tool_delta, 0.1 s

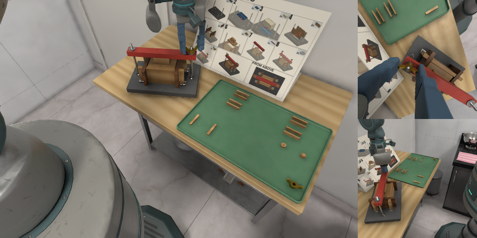R -1 448 637, 0 100 -1, -99 0 -13, 42. Camera 1412, -4 80 60, 100 5 0

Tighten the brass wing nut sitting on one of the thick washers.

R498500500500499510494
